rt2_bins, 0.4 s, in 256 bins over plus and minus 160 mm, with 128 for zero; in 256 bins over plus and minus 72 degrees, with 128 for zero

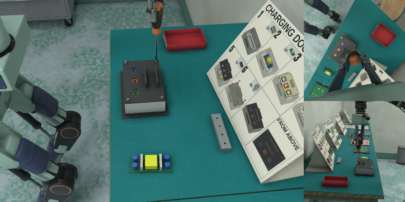R 512 53 240, -1 -1 -100, 63 77 -1, 31. Base. Camera 435 -707 687, 6 67 -74, 100 -8 0

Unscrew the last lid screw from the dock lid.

0 131 128 129 129 127 41 255 128 128 128
